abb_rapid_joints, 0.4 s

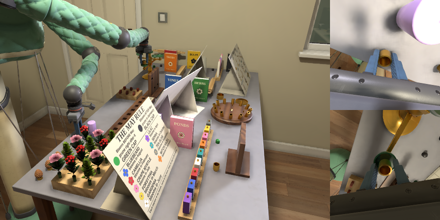R joints 60 -11 -78 50 -124 84 149, 817 309 169, 0 0 -100, 100 1 0, 36. L joints 41 2 -110 105 37 -87 -93, 255 -237 23, 0 0 -100, -44 -90 0, 27. Torso joints 937. Base. Camera 208 -1458 750, 36 81 -47, 92 -40 0
T_ROB_R: MoveAbsJ [60.5,-11.1,-77.8,49.9,-123.8,84.1,148.9], vmax, fine, tool0;
T_ROB_R: g_MoveTo 35.9;
T_ROB_L: MoveAbsJ [41.3,2.3,-109.8,104.5,37.2,-86.9,-93.0], vmax, fine, tool0;
T_ROB_L: g_MoveTo 26.5;
Set_torso [936.6];
Set_base [0.0,0.0,0.0];

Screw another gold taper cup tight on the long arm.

T_ROB_R: MoveAbsJ [63.4,-11.0,-83.7,49.4,-117.8,81.5,97.8], vmax, fine, tool0;
T_ROB_R: g_MoveTo 40.8;
T_ROB_L: g_MoveTo 17.1;
